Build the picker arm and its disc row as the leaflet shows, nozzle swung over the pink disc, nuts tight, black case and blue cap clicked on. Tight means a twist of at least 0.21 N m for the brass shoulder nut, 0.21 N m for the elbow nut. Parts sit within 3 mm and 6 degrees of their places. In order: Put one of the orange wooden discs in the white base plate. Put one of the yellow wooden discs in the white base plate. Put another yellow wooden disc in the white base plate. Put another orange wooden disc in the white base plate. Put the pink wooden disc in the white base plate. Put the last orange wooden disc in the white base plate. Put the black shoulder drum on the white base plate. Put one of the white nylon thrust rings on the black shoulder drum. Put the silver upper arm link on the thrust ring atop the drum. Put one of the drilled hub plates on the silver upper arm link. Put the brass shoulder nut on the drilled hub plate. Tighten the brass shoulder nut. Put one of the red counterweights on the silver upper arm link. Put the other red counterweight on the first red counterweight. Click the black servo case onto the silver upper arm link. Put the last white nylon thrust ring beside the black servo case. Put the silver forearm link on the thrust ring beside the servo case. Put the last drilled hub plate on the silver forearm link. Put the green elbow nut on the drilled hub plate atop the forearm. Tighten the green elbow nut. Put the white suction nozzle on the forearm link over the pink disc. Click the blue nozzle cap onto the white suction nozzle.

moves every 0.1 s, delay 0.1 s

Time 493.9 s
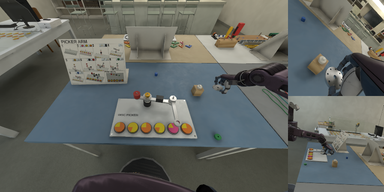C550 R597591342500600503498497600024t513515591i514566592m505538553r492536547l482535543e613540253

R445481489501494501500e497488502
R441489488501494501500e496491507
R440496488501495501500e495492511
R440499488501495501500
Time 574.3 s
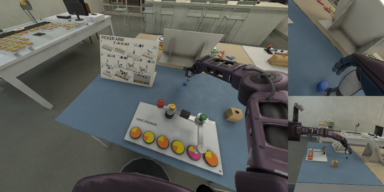C550 R574610383500600500518500598038t513514605i520564605m505565606r492534555l482532550e579547296

hold
R500511498
R500522498
R500525498
R499521499t500505500i500495500m500495500e495511502
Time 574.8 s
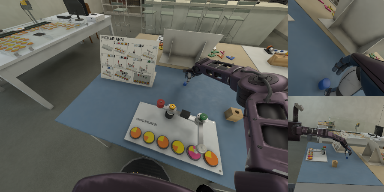C550 R575614383500600500518500598038t513514605i520564605m505565606r492534555l482532550e579549296

R499515499
R499508499t500505500i500495500m500494500
R499503499t500505500i500495500m500494500
Rt500505500i500495500m500494500
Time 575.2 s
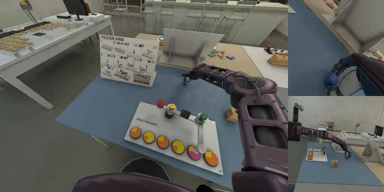C550 R575621383500600500518500598029t513518605i520560605m505560606r492534555l482532550e578553297

Rt500505500i500495500m500494500
Rt500505500i500495500m500494500
Rt500500499i500499500m500494500
Rt500504499i499498499m500498499
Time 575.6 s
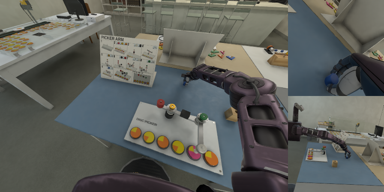C550 R575621383500600500518500598019t513522605i520555606m505554606r492534555l482532550e577553297

Rt501510498i499496499m500497498r500500499l500501499
Rt501512497i499496499r500500497l501500498
R499497499l501500498
R499494499i499494499m500495498l501500498
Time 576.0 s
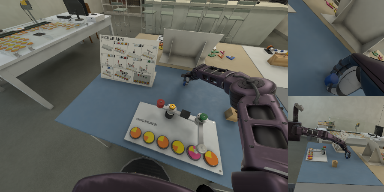C550 R575621383500600500518500598017t513523605i520554605m505553606r492534554l482533549e577553297

R499488499r500500498l500500498
R498484499t500510498i499493498m500494498r500500498l500500498
R498488499
R499495499r500500498l500500498
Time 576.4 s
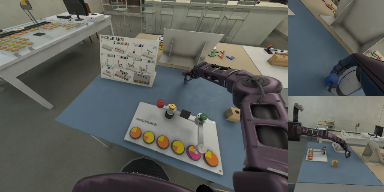C550 R575618383500600500518500598017t513523604i520554606m505553606r492534552l483533547e578551296

Rt501512497r500500498
Rr500500498l500501498
Rt501513496
R499492499500498500500r499501499
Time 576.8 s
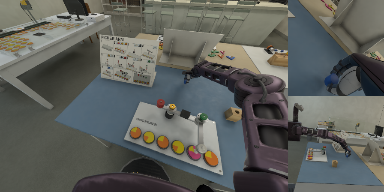C550 R575616383500600500518500598017t512523605i520553605m505552606r492534549l482533544e579550296

R499480498500496500500m500494497l500501499
R498465494500492500500
R496455487500486500500r500501499e520474485
R495451479500480500500e526472477
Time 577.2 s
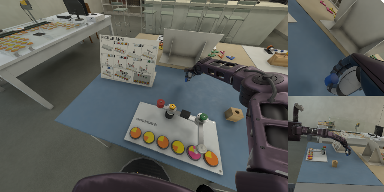C550 R575609382500600500512500599017t513523604i520554605m506552605r491534548l482534543e581546294

R493453470500475500500t501514496i499493498m499493497r500501499e530476472
R492460462500473500500r500501499
R490466456500472500500
R489473451499472500500
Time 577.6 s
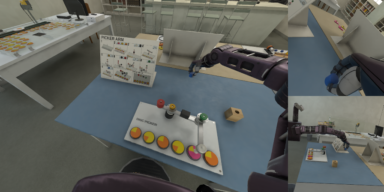C550 R573593373500600501485499599017t513523604i520554605m505552605r492535547l482535543e593536284

R488480448499471500500
R488486445499471501500e524501465
R488491444499471501500
R488494444499472500500
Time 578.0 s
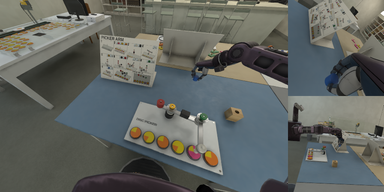C550 R569583353501600501448499585017t512523604i520554605m505552605r492536547l482535543e605535269

R488497444499471500500
R488499444498471500500
R488500444498471500500e511507473
R488501443499472501500e509505473
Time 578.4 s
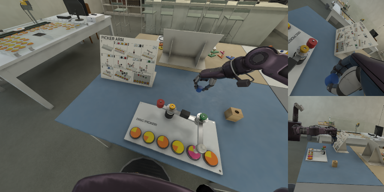C550 R565580328501600501416500554017t512523604i520554605m505552605r492536547l482535543e612539257

R488501443499472501500
R488502443498471500500
R488502444498471500500
R488503445499472500500
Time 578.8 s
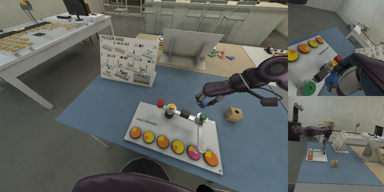C550 R561581308500600501403500522017t512523604i520554605m505552605r492536547l482535543e615541246

R488505445499472500500
R489507447498473500500
R490509452498476500500
R491512461499482500500
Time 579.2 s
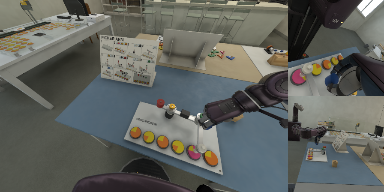C550 R557583283500600501402500479017t512523604i520554605m505552605r492536547l482535543e617544238

R493514473499488500500
R496512484499493500500
R498507494
hold
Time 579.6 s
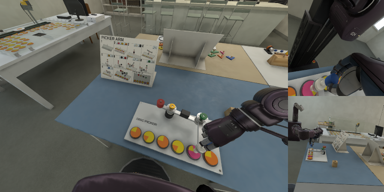C550 R555587271500600500408500460017t512523604i520554605m505552605r492536547l482535543e618546234

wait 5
R499500501
hold
hold
R499500500
hold
R499501500
R500505500498500500500
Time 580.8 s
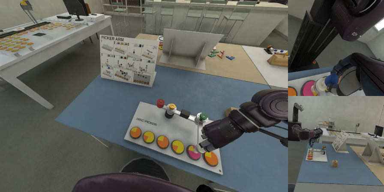C550 R555588271500600500408500460017t512523604i520554605m505552605r492536547l482535543e618547234

R500509500497500501500
R500510500497500501500
R499508501
R499506500i499492497m500494498
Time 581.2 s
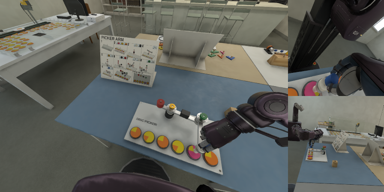C550 R555591271499600497408498460017t512523604i520554605m505552605r492536547l482535543e618547234

R499504500
R499503500
R499502500
hold
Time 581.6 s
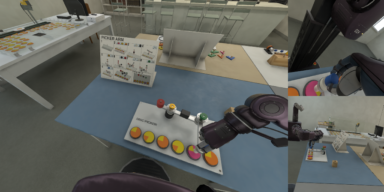C550 R555593271499600497408498460016t512523604i520553605m505552605r492536547l482535543e618548235

hold
R499500500
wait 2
R499501500501500500500
R499503500
R499504500501500500500
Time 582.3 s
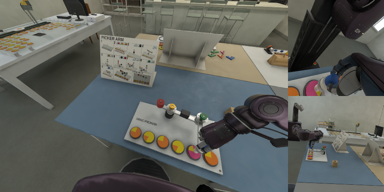C550 R555594271499600497408498460016t512523604i520553605m505552605r492536547l482535543e618548234

R499504500
R499504500
R499505500
R499506500
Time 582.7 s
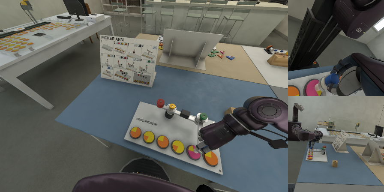C550 R555595271499600498408498460016t512523604i520553605m505552605r492536547l482535543e618548234

R499506500
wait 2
R500503500
R500501500
R500500500
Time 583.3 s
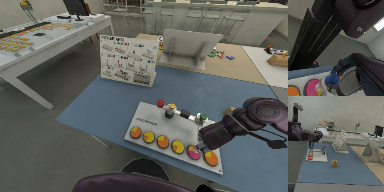C550 R555596271499600498408498460016t512523604i520553605m505551605r492536547l482535543e618549234

R499499500
R499498500
R499497500
R499497500
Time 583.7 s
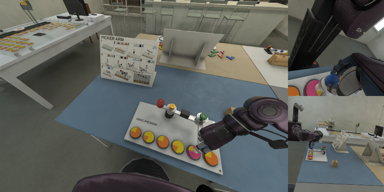C550 R555595271499600498408498460016t512523604i520553605m505552605r492536547l482535543e618548234

hold
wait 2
R499501500
R499503500499500500500e499497500
hold
